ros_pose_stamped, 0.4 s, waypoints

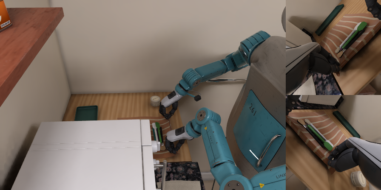R 313 -343 947, -3 0 -100, 100 6 -3, 0, tips 16 43 122, 23 53 124, 5 51 123. L 331 -140 946, -2 -1 -100, -98 22 2, 0, tips 16 -41 125, 22 -52 126, 4 -47 124. Base. Camera 542 472 1704, -10 -79 -60, -99 13 0
right_pose: {position: {x: 0.3127, y: -0.3429, z: 0.9475}, orientation: {x: -0.686, y: -0.727, z: 0.008, w: 0.010}}
right_gripper: {position: 0.0000}
right_thumb: {thumb_x: 0.0161, thumb_y: 0.0434, thumb_z: 0.1221}
right_index: {index_x: 0.0230, index_y: 0.0534, index_z: 0.1242}
right_middle: {middle_x: 0.0047, middle_y: 0.0511, middle_z: 0.1229}
left_pose: {position: {x: 0.3306, y: -0.1395, z: 0.9462}, orientation: {x: 0.625, y: -0.780, z: -0.003, w: 0.010}}
left_gripper: {position: 0.0000}
left_thumb: {thumb_x: 0.0157, thumb_y: -0.0410, thumb_z: 0.1249}
left_index: {index_x: 0.0219, index_y: -0.0515, index_z: 0.1260}
left_middle: {middle_x: 0.0037, middle_y: -0.0469, middle_z: 0.1236}
base: {forward: 0.0000, left: 0.0000, turn_left: 0.000}

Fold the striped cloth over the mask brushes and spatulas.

right_pose: {position: {x: 0.3244, y: -0.3442, z: 0.9578}, orientation: {x: -0.686, y: -0.727, z: 0.018, w: 0.017}}
right_gripper: {position: 0.0004}
right_thumb: {thumb_x: 0.0181, thumb_y: 0.0620, thumb_z: 0.1132}
right_index: {index_x: 0.0195, index_y: 0.0404, index_z: 0.1179}
right_middle: {middle_x: 0.0043, middle_y: 0.0474, middle_z: 0.1210}
left_pose: {position: {x: 0.3429, y: -0.1411, z: 0.9570}, orientation: {x: 0.626, y: -0.780, z: -0.017, w: 0.017}}
left_thumb: {thumb_x: 0.0186, thumb_y: -0.0685, thumb_z: 0.1122}
left_index: {index_x: 0.0187, index_y: -0.0308, index_z: 0.1160}
left_middle: {middle_x: 0.0045, middle_y: -0.0417, middle_z: 0.1202}
base: {forward: 0.0000, left: 0.0001, turn_left: 0.000}
